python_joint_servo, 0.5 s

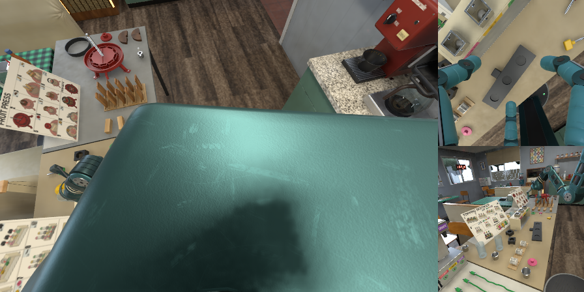R joints 24 10 122 34 -91 132, 480 -107 278, 24 -8 -97, -82 -55 -16, 91, tips 0 -54 153, 47 27 152, -47 27 152. Torso joints 839. Base. Head -86 69. Camera 35 -56 907, 2 -36 -93, -100 -7 0
arm.servo_j([0.417, 0.171, 2.124, 0.588, -1.592, 2.311])
arm.gripper.move(0.091)
arm.move_thumb(0.000, -0.054, 0.153)
arm.move_index(0.047, 0.027, 0.152)
arm.move_middle(-0.047, 0.027, 0.152)
torso.move(0.839)
base.move(0.000, 0.000, 0.000)
head.move(-1.500, 1.201)

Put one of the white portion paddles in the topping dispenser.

arm.servo_j([0.422, 0.169, 2.129, 0.593, -1.594, 2.309])
arm.gripper.move(0.092)
arm.move_thumb(0.000, -0.054, 0.152)
arm.move_index(0.046, 0.026, 0.152)
arm.move_middle(-0.047, 0.026, 0.152)
base.move(0.043, 0.004, 0.191)
